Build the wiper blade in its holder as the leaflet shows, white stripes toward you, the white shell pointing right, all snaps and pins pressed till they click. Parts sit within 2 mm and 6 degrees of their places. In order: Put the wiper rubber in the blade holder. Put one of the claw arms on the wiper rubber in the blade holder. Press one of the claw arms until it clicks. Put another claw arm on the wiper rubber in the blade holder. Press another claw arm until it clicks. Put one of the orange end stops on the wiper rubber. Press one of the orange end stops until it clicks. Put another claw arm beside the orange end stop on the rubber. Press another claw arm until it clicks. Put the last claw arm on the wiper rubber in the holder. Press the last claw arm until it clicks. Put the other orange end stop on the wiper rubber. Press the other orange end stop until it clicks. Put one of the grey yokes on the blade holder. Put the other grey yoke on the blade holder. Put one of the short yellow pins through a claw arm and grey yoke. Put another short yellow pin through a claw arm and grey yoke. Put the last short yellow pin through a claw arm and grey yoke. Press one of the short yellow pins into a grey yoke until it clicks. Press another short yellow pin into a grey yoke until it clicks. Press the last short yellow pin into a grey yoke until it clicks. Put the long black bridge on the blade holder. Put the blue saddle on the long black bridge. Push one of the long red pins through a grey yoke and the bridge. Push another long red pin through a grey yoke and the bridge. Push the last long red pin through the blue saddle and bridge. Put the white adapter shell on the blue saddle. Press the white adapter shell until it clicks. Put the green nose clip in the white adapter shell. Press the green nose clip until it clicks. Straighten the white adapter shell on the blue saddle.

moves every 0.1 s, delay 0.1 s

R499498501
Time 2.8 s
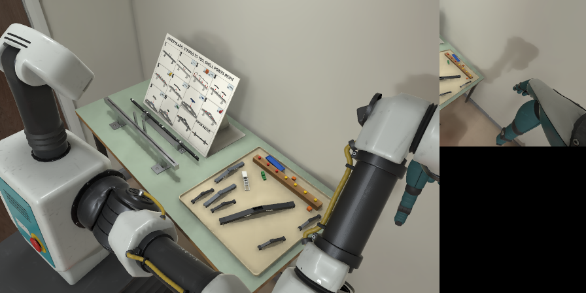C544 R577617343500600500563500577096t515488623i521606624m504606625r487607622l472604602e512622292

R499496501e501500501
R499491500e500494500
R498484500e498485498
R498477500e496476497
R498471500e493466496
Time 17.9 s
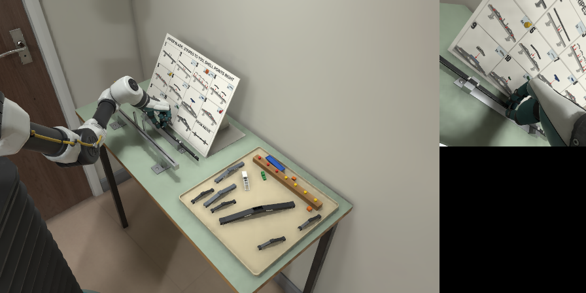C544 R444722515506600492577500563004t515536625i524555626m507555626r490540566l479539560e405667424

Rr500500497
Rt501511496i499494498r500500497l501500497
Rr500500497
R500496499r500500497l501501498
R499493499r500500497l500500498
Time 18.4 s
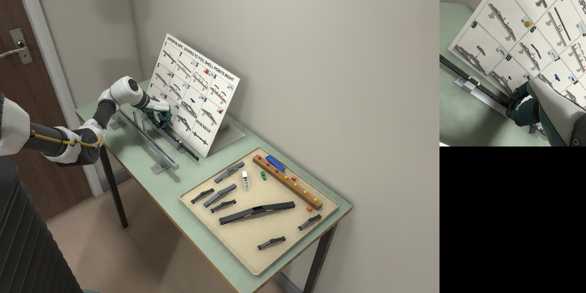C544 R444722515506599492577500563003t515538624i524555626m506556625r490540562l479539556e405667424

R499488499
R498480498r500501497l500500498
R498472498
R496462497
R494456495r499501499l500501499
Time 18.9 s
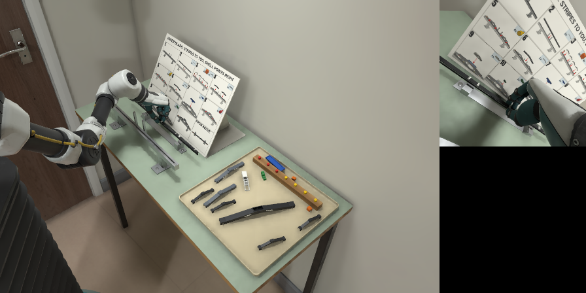C544 R444714515506600493577500563003t515538624i524555626m506555625r490541557l479540553e406667423

R488454490
R483456485
R476463480r500501499l500501499
R471471476
R469487474
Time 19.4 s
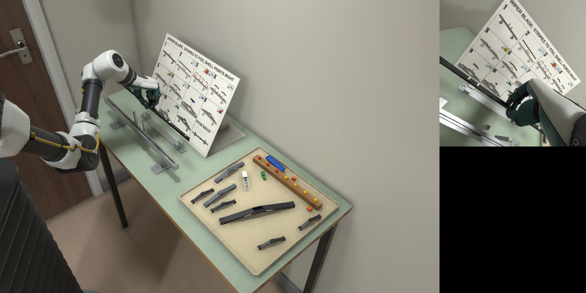C544 R437694509507600493577499564003t515538624i524555626m506555625r490542556l478541551e406669420

R471498476
R477511481
R484517486
R491520492
R495519496
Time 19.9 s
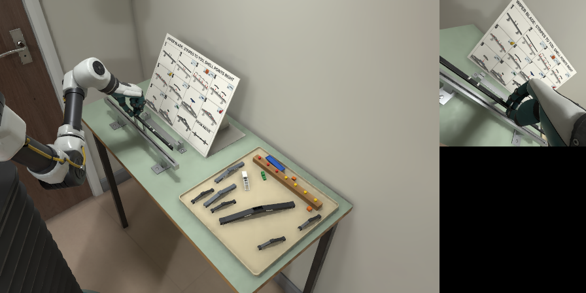C544 R426697499507599492577500563003t515538624i524555626m506555625r490542556l478542551e398675412

R497515498
R498510499
hold
R499500499
hold
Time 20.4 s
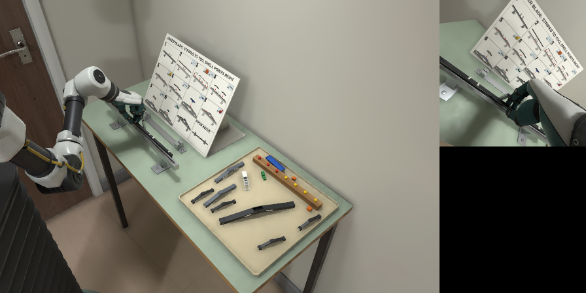C544 R425703499506599492577500563003t515538624i524555626m506555625r490542556l478542551e397676410

hold
Ri498494497r500501500l501499501
hold
hold
Rl501499501
Ri499494498
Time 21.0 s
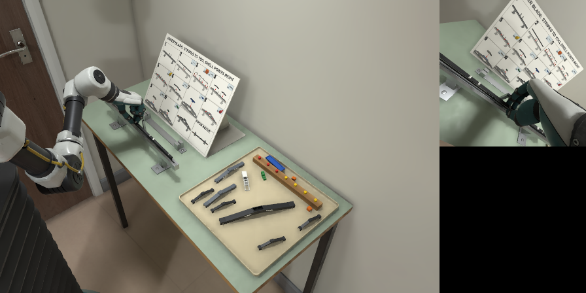C544 R425703499506600492577500563003t515538624i523555625m506555625r490543556l479541552e397676410

hold
hold
hold
hold
R499500499500499499500
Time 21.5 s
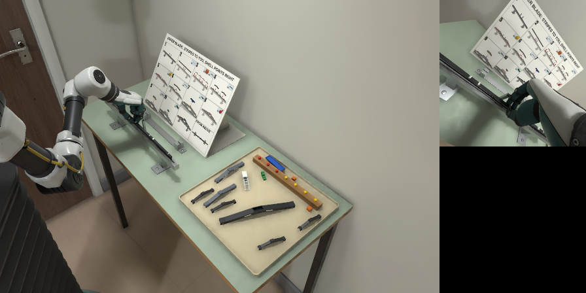C544 R425703499506599492577500563003t515538624i523555625m506555625r490543556l479540552e397676410

R499502500499499499500
R500505500499499499500
R500505500499499499500
R500505500499499499500
R499503500
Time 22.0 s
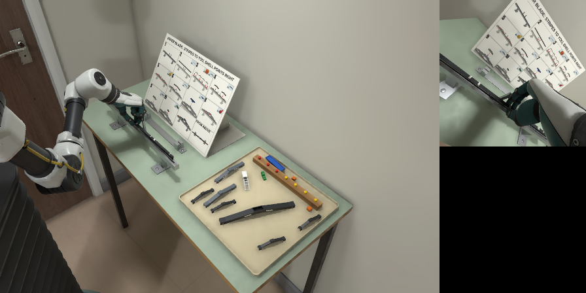C544 R425706499508599491576500565003t515538624i523555625m506555625r490543556l479540552e396676410

R499501500499500499500
R499500499500500499500
hold
hold
hold
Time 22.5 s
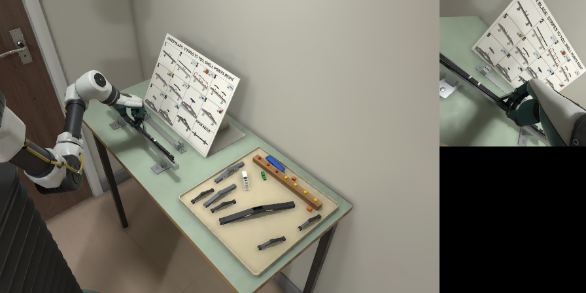C544 R426707499509599490576499565003t515538624i523555625m506555625r490543556l479540552e396676410

hold
R500499500500501500500
hold
R500500500500501500500
R500500500
R500500500
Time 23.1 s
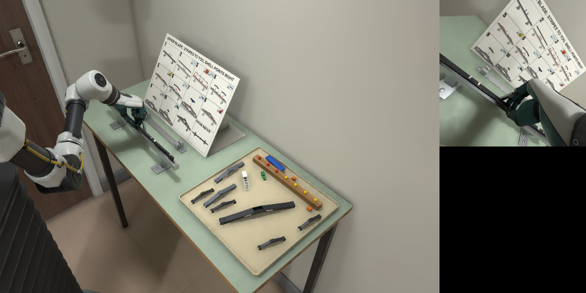C544 R426707499509599490577500564003t515538624i523555625m506555625r490543556l479540552e396676410

R500500500
R500500500501500500500
R500500499
R499500499
R499500499
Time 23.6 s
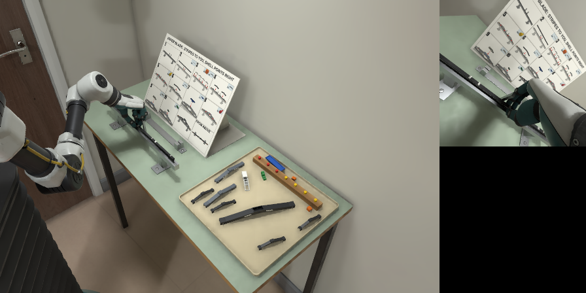C544 R426708500508599491577499564003t515538624i523555625m506555625r490543556l479540552e396676410

R499500499
R499500499500500501500
hold
R499501499l500499501
hold
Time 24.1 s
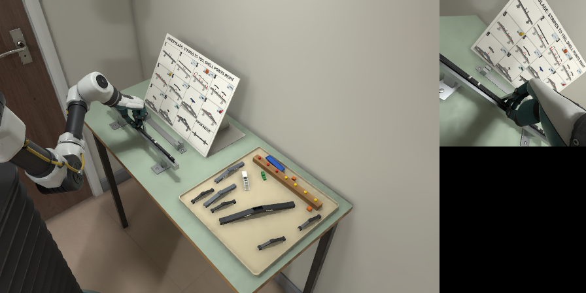C544 R426709500508599491577500564003t515538624i523555625m506555625r490543556l479540552e397676410

R499501499500500500500
Rl500499501
Ri499497499
Rl501499501
hold
Rt501505498i500498499m500497498
R499499499t500499500i500499500m500499500l499500500
R499496499t500498500i500502500m500502500
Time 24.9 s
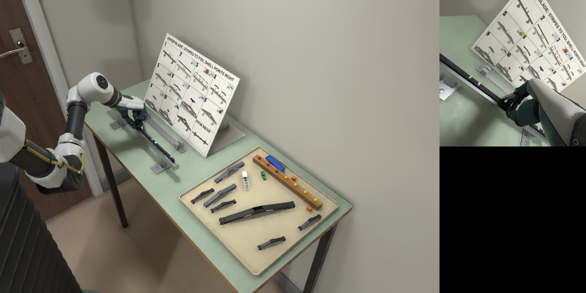C544 R426709500508599491577500564003t515537624i523555625m506555625r490543556l479538554e397676409

R499491499t500496500i500504500m500504500
R502482500500501501500t500495500i500507500m500507500r500499502l501501501
R506472501500502501500r500500504l501500502
R516466500501508503500r500499504
R529467499501516507500r500499503l501500502
